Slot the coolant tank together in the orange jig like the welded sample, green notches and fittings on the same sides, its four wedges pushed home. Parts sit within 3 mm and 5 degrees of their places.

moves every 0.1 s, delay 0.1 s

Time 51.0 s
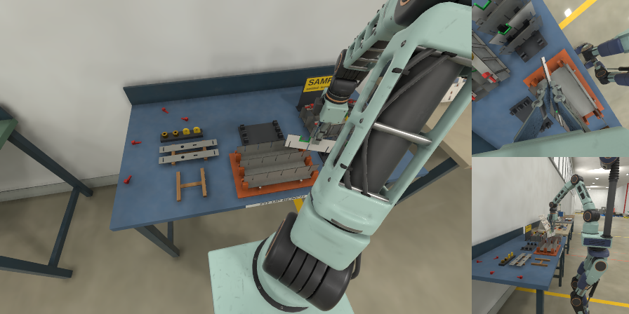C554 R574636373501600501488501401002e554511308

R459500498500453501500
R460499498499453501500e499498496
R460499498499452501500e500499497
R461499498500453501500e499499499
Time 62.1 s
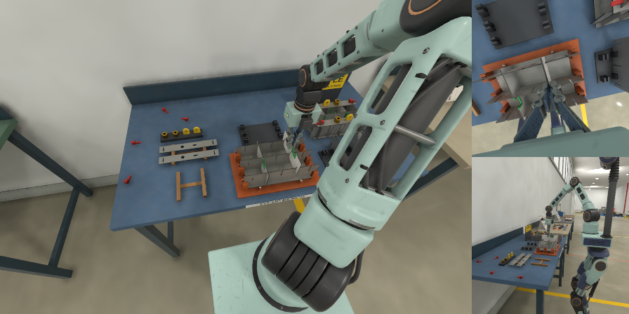C554 R556647376501600501598499518002e561517312

R500520500
R500518500
R500514499
R500507499
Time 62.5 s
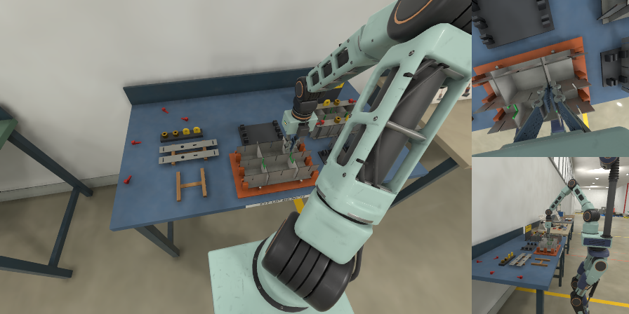C554 R556656376501600501598499518002e562521317

hold
R500501500
hold
R500502500500500500510
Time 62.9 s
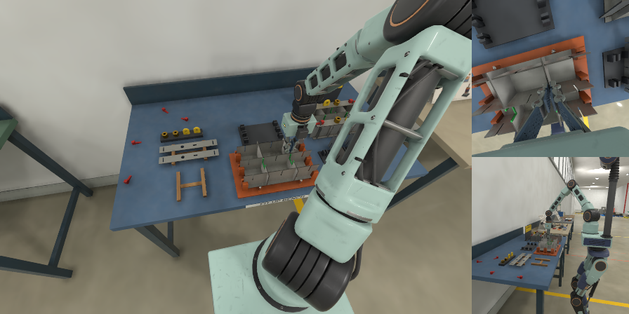C554 R556658377501600501598499518002e562522319

hold
hold
hold
R499497500
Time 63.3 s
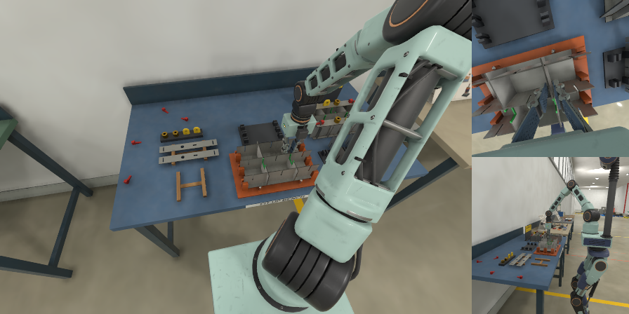C554 R556658376501600501598499518016e562522319

R500487500
R503477500500500500504
R517475501
R533479503e515497484
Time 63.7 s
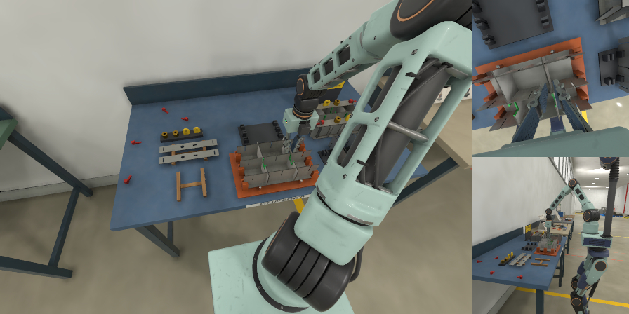C554 R557652376501600501598499518020e562519316

R550489504
R559497504
R563501504
R564501504
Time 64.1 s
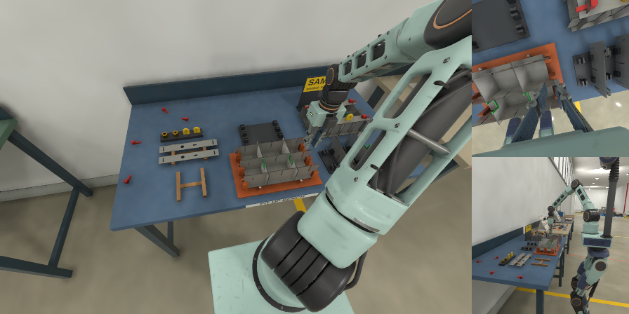C554 R583647378501600501598499518020e573522310

R562501504
R562502504e528521497
R563502504
R563502504
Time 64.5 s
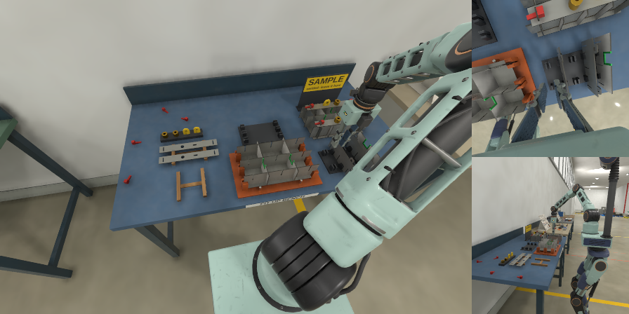C554 R607648379500600500598500518020e582528309

R563502505
R560502505
R557503504
R547505504
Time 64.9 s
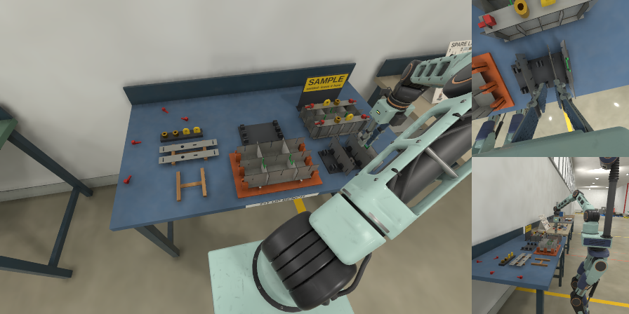C554 R634648380500600500598500518020e593541310

R531509503
R515513502
R505510501
hold
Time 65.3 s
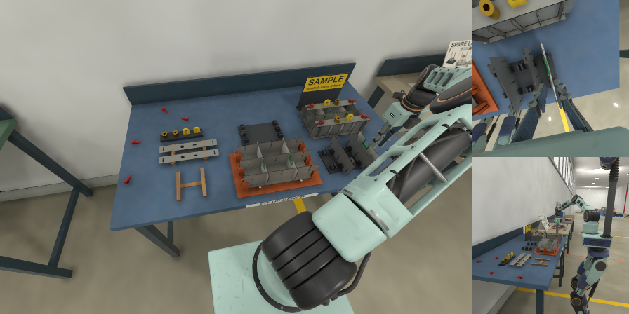C554 R646652381500600500598500518020e598552313

hold
hold
hold
R500511500
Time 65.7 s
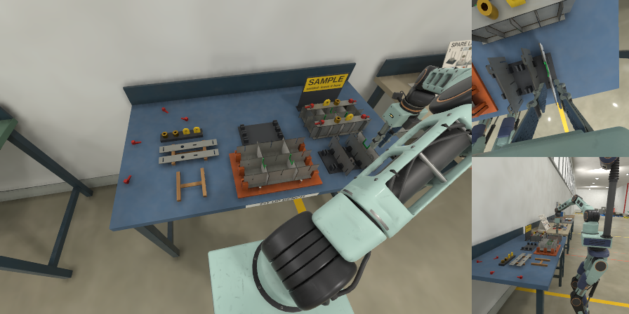C554 R646653381501600501598499518020e598552313

R500522499
R500526499e507514501
R500521499
R500512500
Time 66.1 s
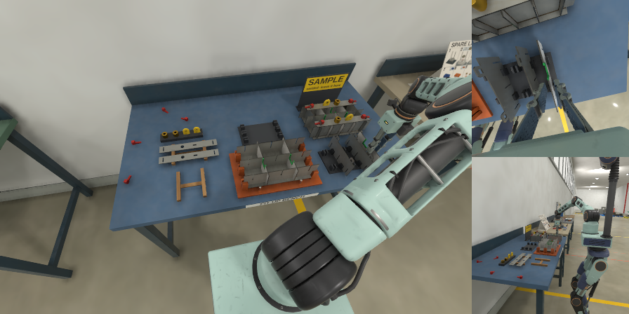C554 R646662381501600500598499518020e600556314

R500504500
R500500500
R500500500500500500480
hold
R500500500
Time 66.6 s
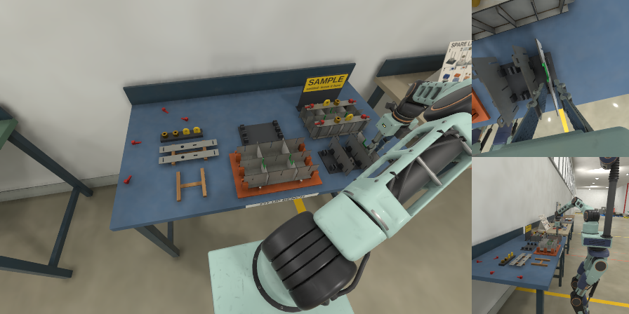C554 R646664381501600501598499518020e600558314

hold
hold
hold
hold
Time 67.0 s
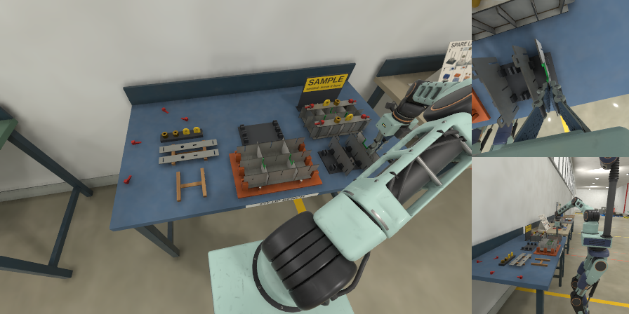C554 R646664381501600501598499518002e600558314

hold
R500486500
R500471500
R496456499
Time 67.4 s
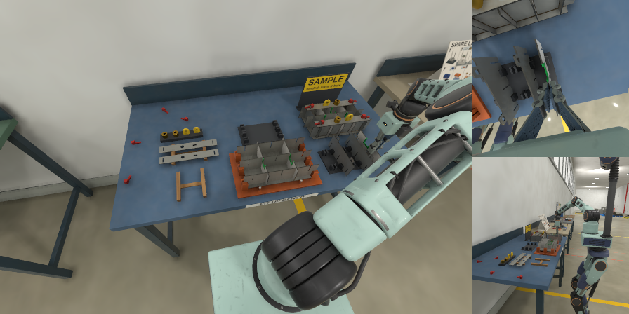C554 R646658381501600501598499518002e599555313

R489451498
R473454496
R455463493
R443479491
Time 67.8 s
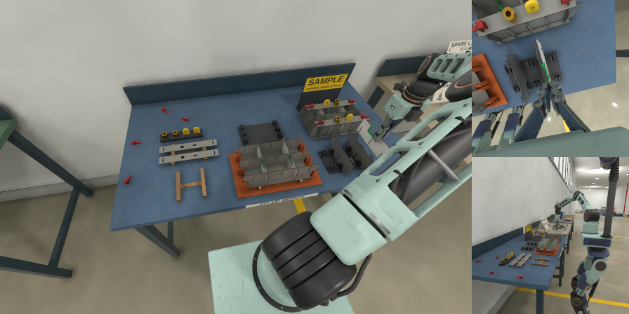C554 R637641380502600501598498518002e595543310

R437491490e476465487
R434497489e476470489
R434497489e474472491
R435497489
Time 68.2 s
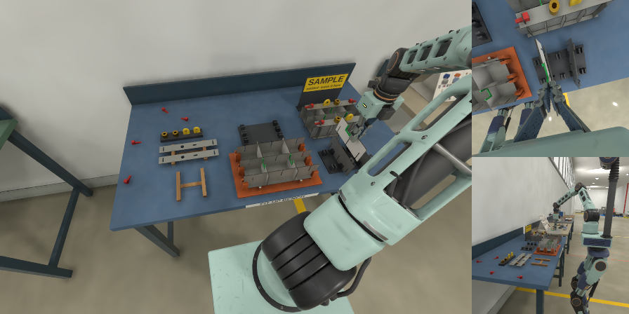C554 R610637375502600501598498518002e583525304

R434498490
R434498489
R434498489
R435498489
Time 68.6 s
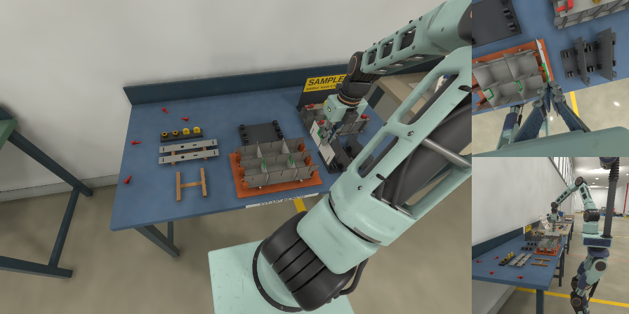C554 R581637371502600501598498518002e569515301

R436499490e477489498
R437499490
R443500491
R458504493
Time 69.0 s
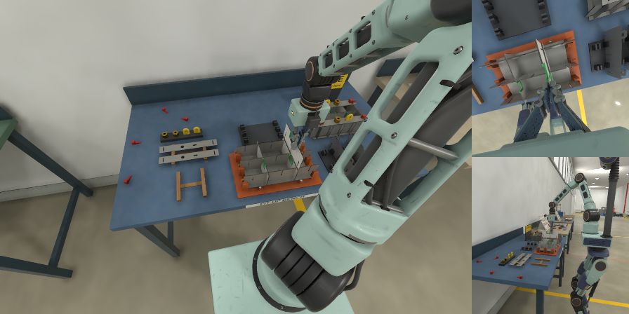C554 R553636367502600501598498518002e557509300

R475508496
R490506499
hold
R500499500500500501500
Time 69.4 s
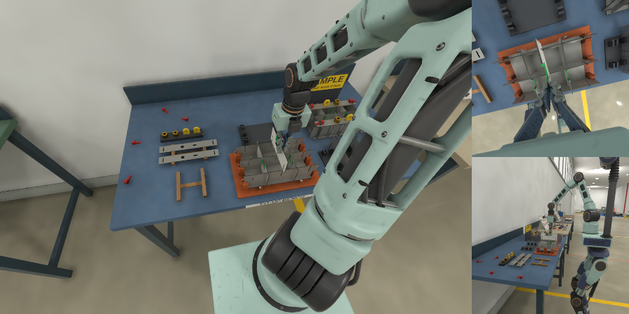C554 R543639365501600501598499518002e553508302

hold
hold
hold
R500503500
R500509500500500501500
